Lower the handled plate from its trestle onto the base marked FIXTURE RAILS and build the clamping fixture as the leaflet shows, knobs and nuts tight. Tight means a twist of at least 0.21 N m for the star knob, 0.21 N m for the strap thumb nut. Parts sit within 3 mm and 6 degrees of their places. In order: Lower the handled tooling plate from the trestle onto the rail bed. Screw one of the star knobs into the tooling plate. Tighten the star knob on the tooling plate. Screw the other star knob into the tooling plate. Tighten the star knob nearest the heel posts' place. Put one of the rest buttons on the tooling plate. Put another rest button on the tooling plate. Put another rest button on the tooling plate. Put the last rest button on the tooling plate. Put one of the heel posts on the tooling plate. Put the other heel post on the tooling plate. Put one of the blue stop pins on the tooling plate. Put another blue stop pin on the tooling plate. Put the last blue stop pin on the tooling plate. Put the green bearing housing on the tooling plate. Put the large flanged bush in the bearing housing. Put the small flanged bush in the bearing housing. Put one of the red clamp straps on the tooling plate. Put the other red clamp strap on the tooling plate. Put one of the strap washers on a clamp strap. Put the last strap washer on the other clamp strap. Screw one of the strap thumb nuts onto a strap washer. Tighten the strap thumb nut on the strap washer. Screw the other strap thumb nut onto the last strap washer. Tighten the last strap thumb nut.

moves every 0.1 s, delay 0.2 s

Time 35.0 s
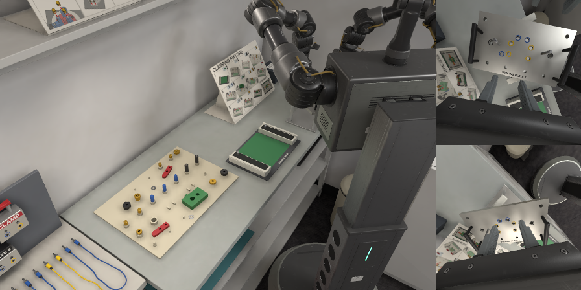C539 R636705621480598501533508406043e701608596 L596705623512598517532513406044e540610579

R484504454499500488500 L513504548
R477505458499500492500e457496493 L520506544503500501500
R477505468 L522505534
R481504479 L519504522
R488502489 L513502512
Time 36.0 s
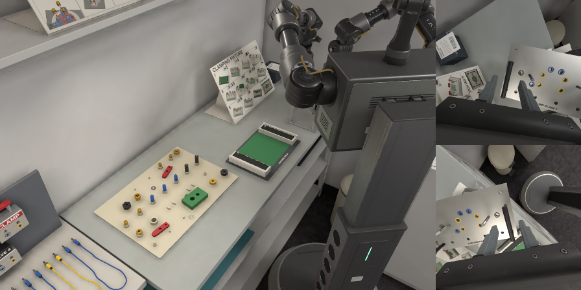C539 R625708594499600500533500406043e677603592 L605707651510596524531520407044e563620586

hold
R501508500 L501508502
R501517501 L501517505
R500527501 L502527508500499500500
R500532502 L503532509
R500530500 L503530508
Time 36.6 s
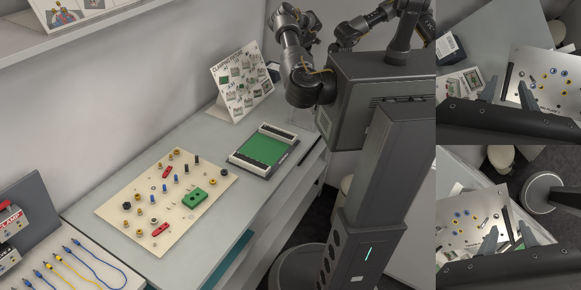C539 R626712594499600500533500406043e677606593 L605711652510596524531520407044e564622587

R500522500e493515503 L502521506
R500512499 L502511502
hold
R500500499 L500500499
hold
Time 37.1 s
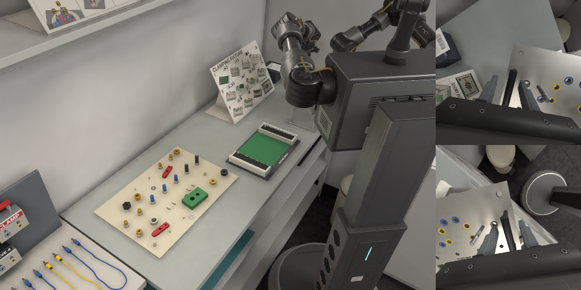C539 R626723595499600500533500406043e674615596 L606723655510596524532520407044e568632588

R500500501500500499460 L500500501500500500460
R500500500500500499460 L500500501500500500460
R500500500500500500460 L500500500500500500460
L500499499500500500466
R500500499500500500470
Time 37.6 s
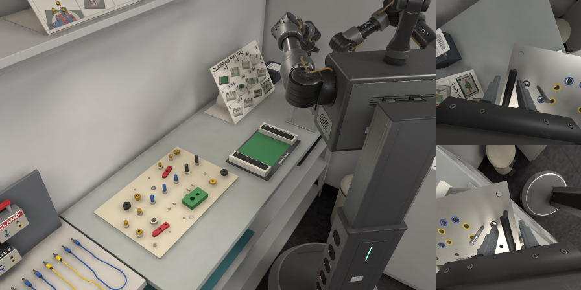C539 R625723595500600500533500406037e674615596 L606723655510596525532520407027e568632588

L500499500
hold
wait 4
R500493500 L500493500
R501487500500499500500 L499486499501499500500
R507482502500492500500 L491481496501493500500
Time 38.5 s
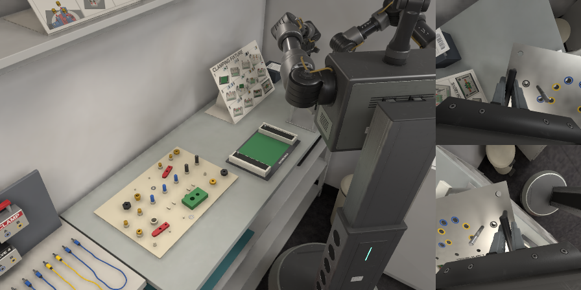C539 R625723595500600500533500405012e674615596 L606723655510596524532520407013e568632588

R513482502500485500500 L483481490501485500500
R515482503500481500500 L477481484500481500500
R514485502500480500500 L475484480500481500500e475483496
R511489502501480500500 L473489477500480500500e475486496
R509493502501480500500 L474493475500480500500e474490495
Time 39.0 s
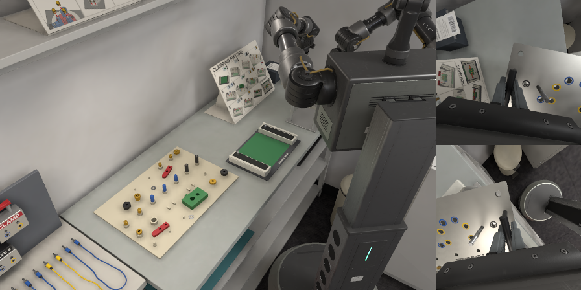C539 R630717596500600500551500414012e678609595 L599716651504596526550521416013e562626587

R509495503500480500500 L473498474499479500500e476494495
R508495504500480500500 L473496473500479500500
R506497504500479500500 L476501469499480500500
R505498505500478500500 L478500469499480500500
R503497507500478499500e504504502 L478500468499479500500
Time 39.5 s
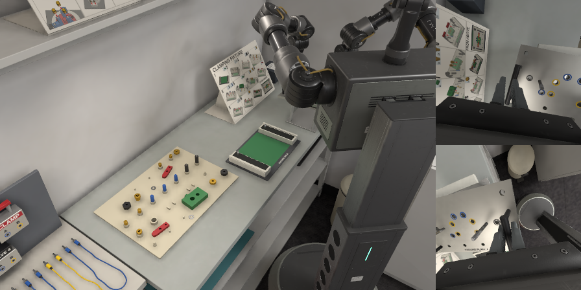C539 R635715599499600500577501436013e683605594 L586714639495596527576521439006e549621585

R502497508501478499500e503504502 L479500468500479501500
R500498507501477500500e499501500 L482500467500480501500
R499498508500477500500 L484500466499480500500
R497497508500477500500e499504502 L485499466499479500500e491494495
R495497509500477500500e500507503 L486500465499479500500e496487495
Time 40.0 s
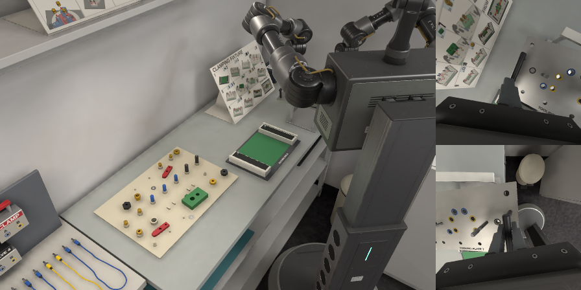C539 R636715603500600500594500467015e684606595 L576714624486596524593521469000e539620582

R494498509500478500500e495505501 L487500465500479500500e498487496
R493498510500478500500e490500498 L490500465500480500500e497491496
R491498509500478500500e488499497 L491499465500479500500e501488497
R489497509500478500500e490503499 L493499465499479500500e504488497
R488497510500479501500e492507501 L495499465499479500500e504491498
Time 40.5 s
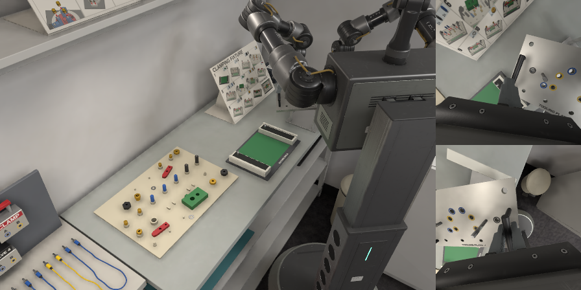C539 R633715609500600500600500502013e683608595 L570714607479596517598520503000e536615579

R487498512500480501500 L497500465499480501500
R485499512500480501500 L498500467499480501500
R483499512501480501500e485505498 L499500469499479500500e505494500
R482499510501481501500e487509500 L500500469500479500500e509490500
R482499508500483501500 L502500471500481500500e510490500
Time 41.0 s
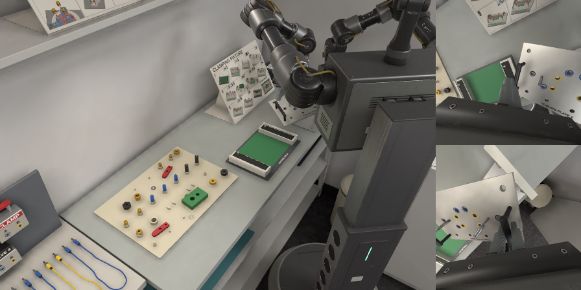C539 R627714613500600499592500539013e676610594 L568714590474596509591521537000e537612579

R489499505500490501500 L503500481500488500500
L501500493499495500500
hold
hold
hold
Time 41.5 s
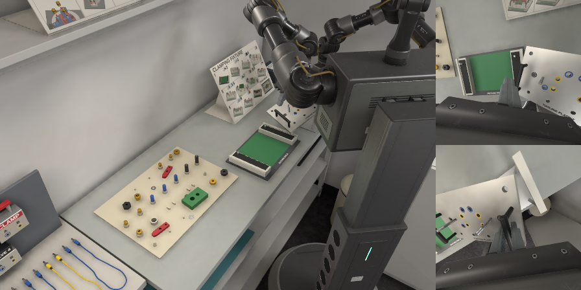C539 R621714616500600499582500557012e670612594 L568714581473596503581521555000e540609578

hold
L501505502501501493540
L501510503502502485540
L500514504502502480540
L500514504502502480538
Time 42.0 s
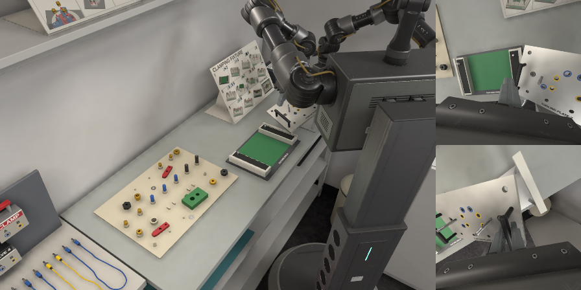C539 R621714616500600499582501557012e670612594 L568715581479598504582516555000e538609578

L502514505502502480500
R501500501500501500500 L503513505502502480500
L504512505502502479500
L504512503502502480500e460528470
R502500501 L505514503501501482500
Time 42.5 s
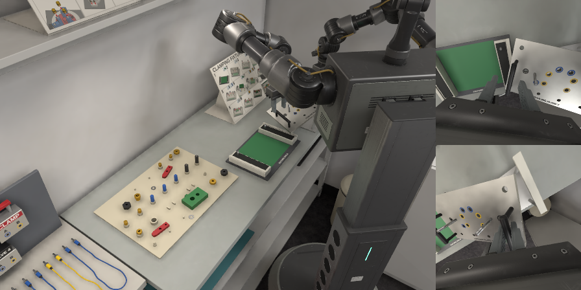C539 R621714616500600499582500558012e671612594 L569722584513599507584486552044e511621567

L506515503501501486500
L508520503
L510523502
L510521502500500499500
L507516502
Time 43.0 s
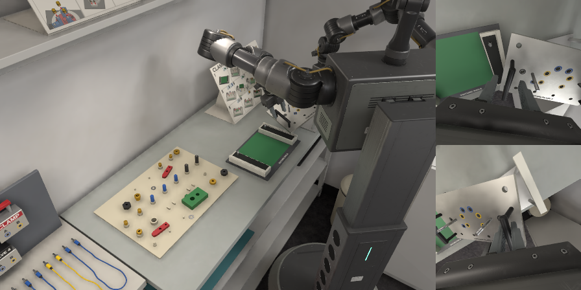C539 R621714616500600500582500558012e671612594 L572730585535593508580466550044e497634557

L504509501
hold
hold
hold
L500500501500500500460
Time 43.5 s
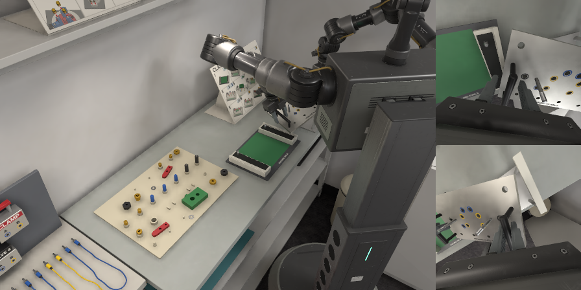C539 R621714616500600500582500558012e671612594 L574736585536593508579465550044e499640560

L500500501500500500460
L500500500500500500460
L501500500500500500460
hold
L500500500
hold
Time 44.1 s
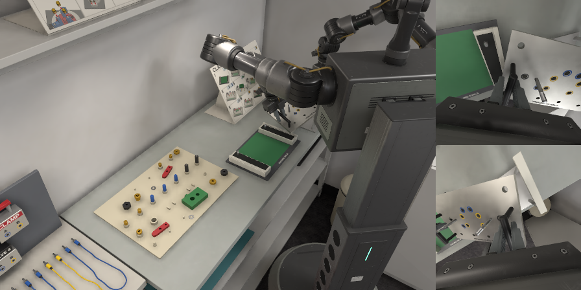C539 R621714616500600500582500558012e671612594 L574736585536593508579465550013e499640560

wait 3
L499496498499500502500
R502500501499501499500 L498492497497500503500
R502498500498501498500 L497486495494500505500
R502496499497501498500e497504501 L496481493493500506500
R502494498497501498500e499506502 L495476491492500507500
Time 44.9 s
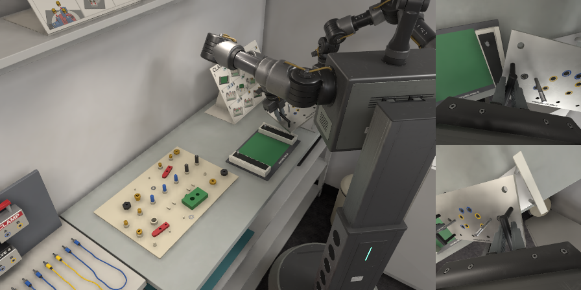C539 R621715616500600499582501558012e670612594 L574735585534594506580468551013e500639560

R502495497497501497500 L496474490491500507500
R503495498497500497500 L496473491491500507500e516471508
R502496498497500497500 L496471493491500507500
R502496499497500498500 L497472495491501507500
R503498498497500498500 L498475495492501506500
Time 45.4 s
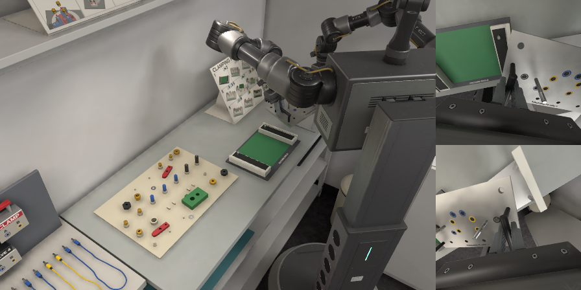C539 R621714616504600493582501557012e668615594 L572725581524597492582484555013e506627564

R502496499498500498500 L499481496494500505500
R502496499499500498500 L499486497496500503500
L499491498
L499495498499501501500
hold
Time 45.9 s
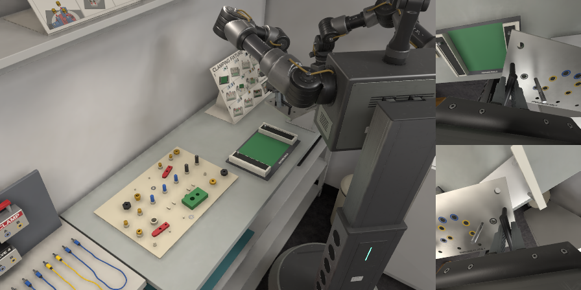C539 R621714615507599488582501557013e665615593 L571715580515597480582499557013e512618567

hold
B500500499
B498500492
B493500480
L501498499 B488500464
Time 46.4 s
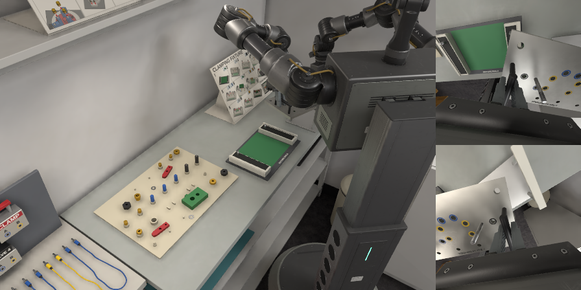C539 R621714615508599488583500556013e665616593 L570714580514597478583500556013e513618567

R505496498 L503497498 B484501450
B480501438
R506496498 L504496498 B477501430
B475502425
B474502421
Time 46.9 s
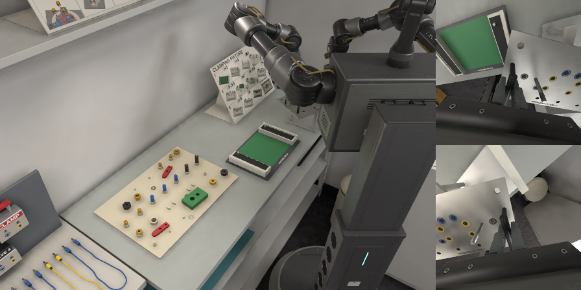C539 R639714610506599487590500545013e680616582 L584714582511597477590500544013e525618577

B474502422
B476502428
B479501436
B482501446
R499497500 B486501459
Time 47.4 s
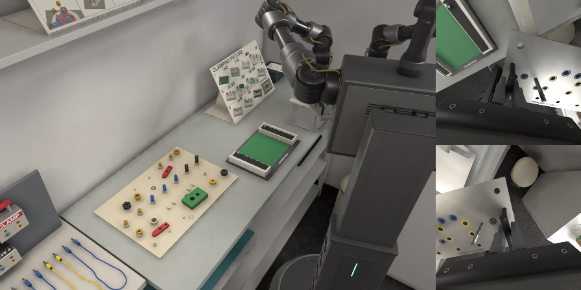C539 R673714591502599486598500519013e704615553 L612714578505597475598500519013e554618590

B491500473
L497498500
R498497501 L496499500 B499500504
L497499501 B501500516
B501500528
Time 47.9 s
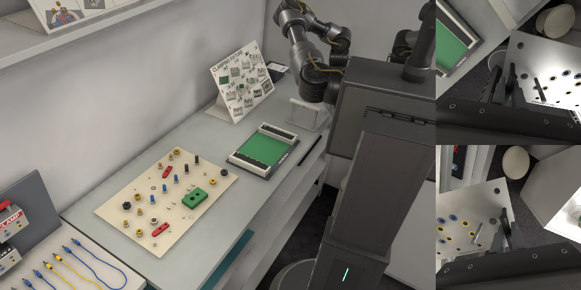C539 R687713578500599486600500506013e713615537 L625714574501597474600500506013e569618593

R499497499 L497497499 B502500538
L497497498 B502500549
R499496499 B502500558
L498498498500500499500 B502500566
R499497499 B502500572
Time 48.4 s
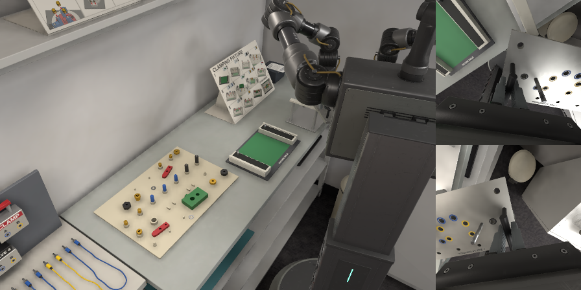C539 R674714585502599486599500517013e704616546 L613714574504597474599501517013e555618586

L498497498 B503500579
L498497498 B503500581
R500496499 B503500585
B503500585
B503500584
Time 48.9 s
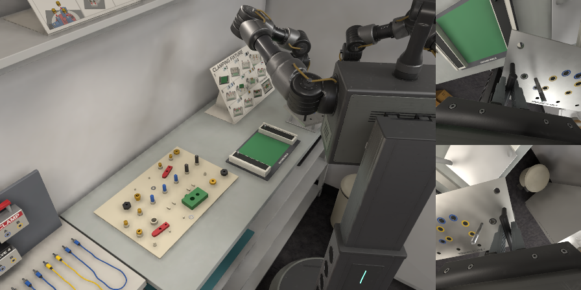C539 R640714593506599487591500542013e679616563 L584714566511597476591500542013e524618564

B503500580
B503500577
R503497499 B503500572
B503500565
B502500555
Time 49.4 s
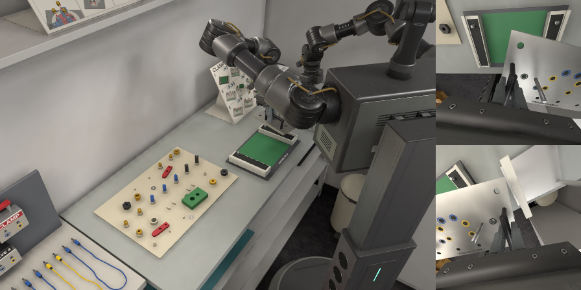C539 R601714591509599489575500566013e647616574 L555714550517597481575500566013e499618530

B502500546
B501500536
R504496501 L502497500 B501500524
B501500513
L503497500
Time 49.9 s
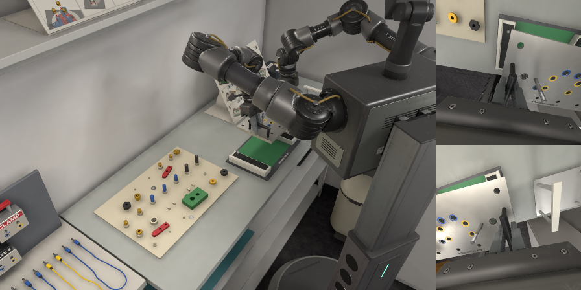C539 R577714584511599491561500579013e625616576 L539714535521597484561500579013e488618505

hold
R503497501
hold
hold
hold
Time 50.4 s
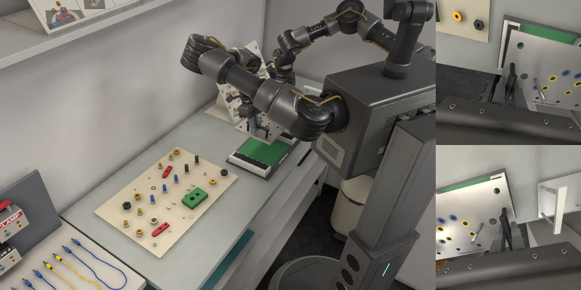C539 R575714584511599491559500581013e623616577 L538714533521597485559500580013e487618502

L500498499
hold
hold
hold
R501498499 L501498499
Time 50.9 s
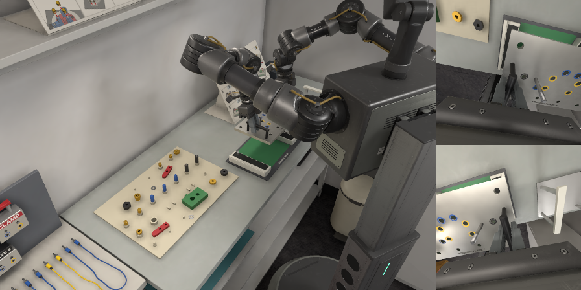C539 R575714584511599491560500580013e623615577 L538714534521597485560500580013e487618502

R500503498e499507502 L500503498
R499510498e498516504 L500510498
R498519498500499500500e495522503 L499519497500499500500
R497525497e493523501 L499526496
R495530495500499500500e492528500 L498531494500499500500
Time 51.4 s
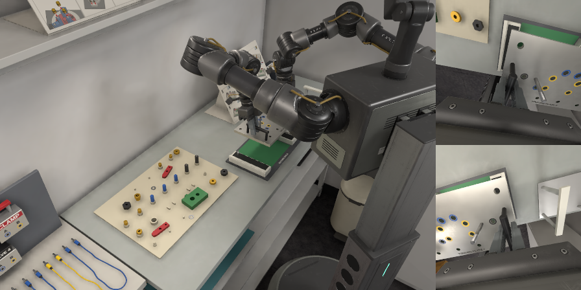C539 R575717583511599492559500580013e623619578 L538717533521597485560500580013e487619503

R495531495e492530499 L497532493500499500500
R496529495500499501500e494531499 L498529494500499500500
R498522498500499501500e496526500 L499522496500499500500e498510501
R500516499e498517500 L501515498e499512501
R501510499 L501510499e499510501
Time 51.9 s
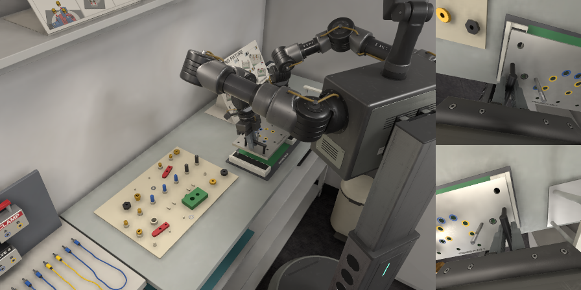C539 R572733582512599492558500582013e619633578 L537733531521597485558500582013e486631505

R501504499 L501504499
hold
L501498499
hold
hold
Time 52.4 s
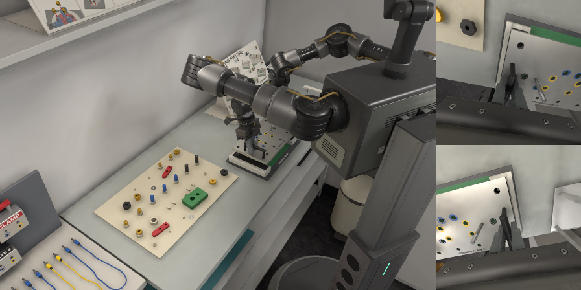C539 R572738582511599492558500582013e618639577 L537738531521597485558500582013e486635506

hold
hold
R501496498 L501496498
L502496498
hold
R501496499
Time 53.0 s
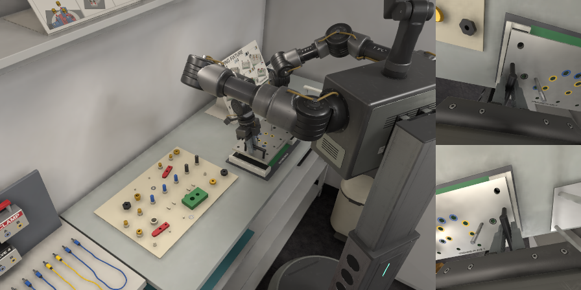C539 R572738582511599492557500582013e618638577 L537738531521597485558500582013e486635506

hold
hold
R500499500501500500500 L500501500
R500502500 L500504501501500500500
R500505500 L500506501
R500505500 L501505501
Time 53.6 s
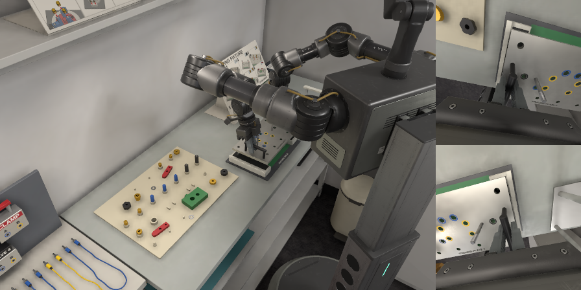C539 R572737582512599492557500582013e618638577 L537738531521597485557500582013e486635506

R501505499 L501505500
R501504499 L501504499
L501501499
R500498499
hold
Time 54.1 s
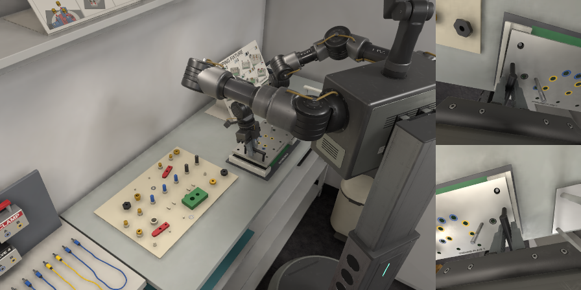C539 R572741582512599492558499582013e618641577 L537743531521597486558499582013e486638506

hold
R501501499 L501501500
R501505499e500508501 L501505500
R501508499e500513501 L501508500
R500507499e500512500 L501507500
R500503499 L501504500
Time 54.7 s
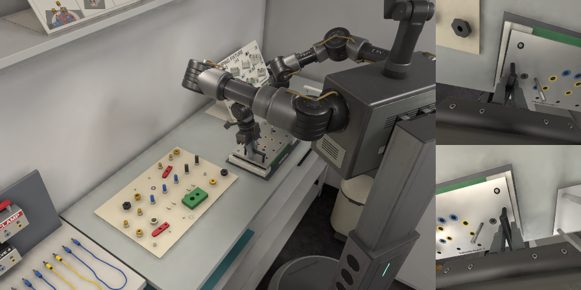C539 R572743582512599493557499582013e617643577 L537744531521597486557499582013e487640506

hold
hold
R500501499500500500531 L501503499500500500531
hold
hold
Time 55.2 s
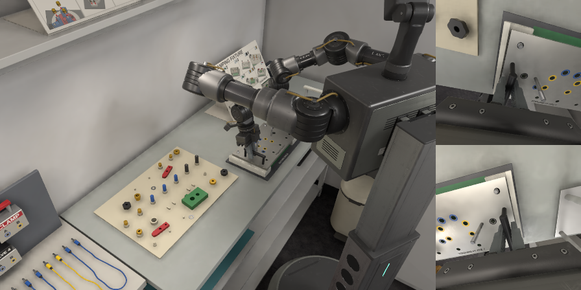C539 R572745582512599493557499582013e617646577 L537746531522597486557499582013e487641507

L500503499
hold
hold
hold
hold
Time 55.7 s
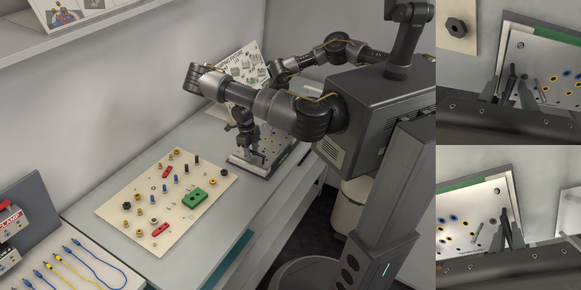C539 R572745582511599493557499582022e617646577 L537747531522597486557499582044e487642507

hold
hold
R501498500 L500498500
R499490500 L498490501
R498481501 L496481502
R497475501 L495475503e498478496
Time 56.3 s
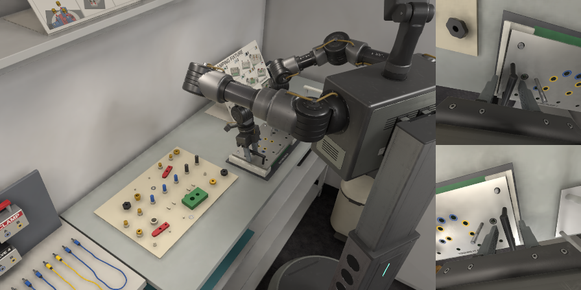C539 R572745582512599493557499582043e617646577 L537747531522597486557499582044e487642507

R498475501 L495476503
R499476501 L497478502501499501500
R502478501 L497482500501497502497
R512479501 L490487496502493503507
R524481501501500501500 L480494490502488505500
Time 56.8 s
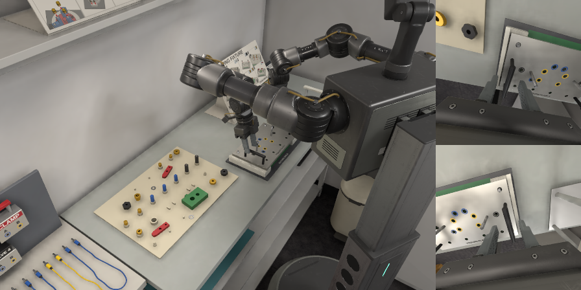C539 R571734582511599493557499582043e618639577 L535736532521597487557498582044e485634504

R538483503501500502500 L469501484503483507500e481503468
R547485502501500502500 L463507480503480509500e479511463
R552488503501500502500 L460513478503478510500
R552489503501500502500 L460518479503478511500e484518466
R553490503501500502500 L463522481502481510500e488521472
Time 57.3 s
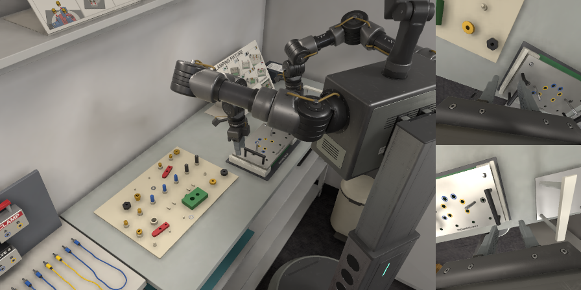C539 R587725583509599495557499582043e633630588 L522735526512599496534500594041e479633492

R551489503501500502500 L471522484501485508500e492520481
R552490503501500502500 L482519490500491505500e496515490
R552490504501500502500 L493515495
R553489504501500502500 L499509500
R553489503501500502500
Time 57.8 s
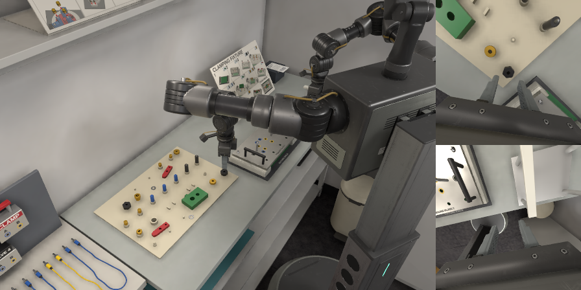C539 R612720585505600498557499582043e660625598 L508745518500600500509500600041e473642480

R550490502501500502500
R546491502501500502500
R536492502
R526495501
R512497501500500500500
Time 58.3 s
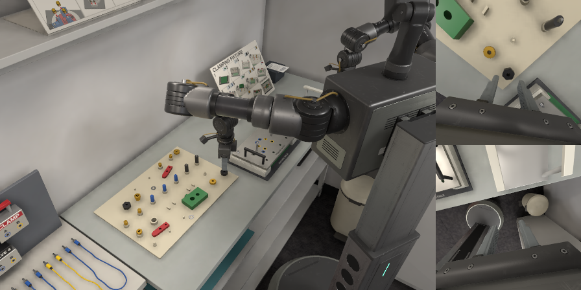C539 R637715586500600500557500582043e688621599 L508747518500600500509500600041e473644481

L499501500
R500500500
hold
hold
hold
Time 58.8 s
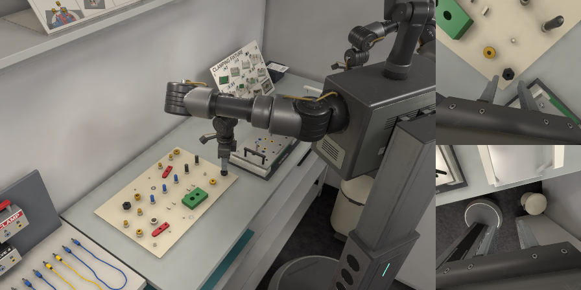C539 R642714587500600500557500582043e696621598 L507747518500600500509500600041e473644480

hold
R499501501e498497500
L499500500
hold
hold
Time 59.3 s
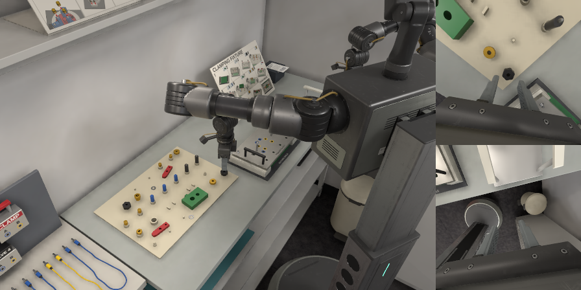C539 R642714587500600500557500582043e696621598 L508747518500600500509500600041e473644480

hold
L500510500500506500500
L500521500501511500500
L500527499500510500500
L500524500500505500500
L500515500
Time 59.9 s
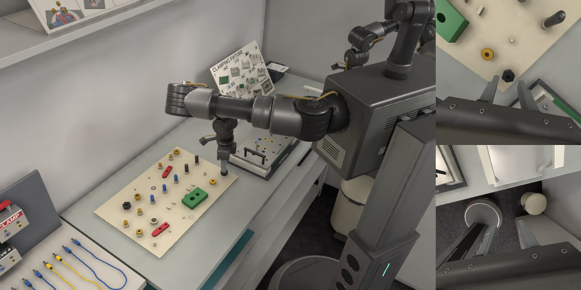C539 R642714587500600500557500582043e696620598 L507751518500600500516500599041e474646481

L500506500
hold
hold
L500500500500500500460
hold
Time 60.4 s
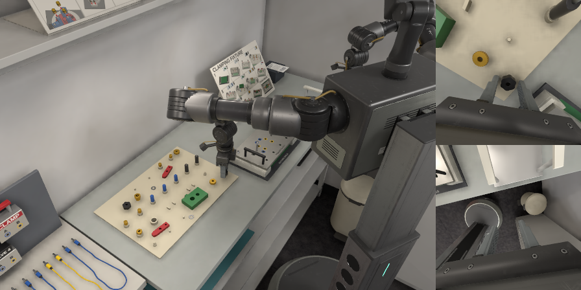C539 R642714587500600500557500582043e696620598 L507757518500600500521500598041e474651482

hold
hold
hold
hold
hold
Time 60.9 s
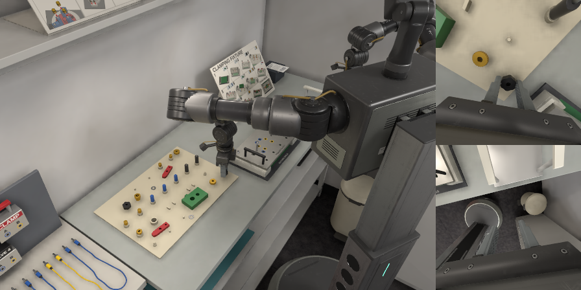C539 R642714587500600500557500582043e696620598 L507757518500600500521500598031e474651482

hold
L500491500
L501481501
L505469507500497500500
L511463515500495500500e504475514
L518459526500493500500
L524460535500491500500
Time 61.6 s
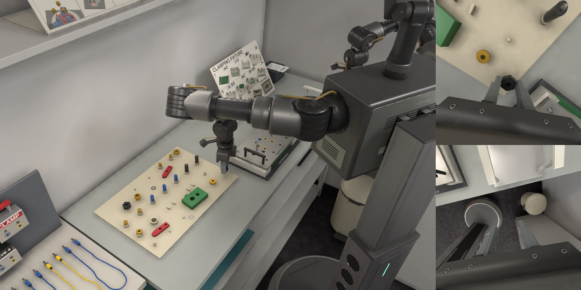C539 R642714587500600500557500582043e696620598 L508751519500600500519500598031e474647482

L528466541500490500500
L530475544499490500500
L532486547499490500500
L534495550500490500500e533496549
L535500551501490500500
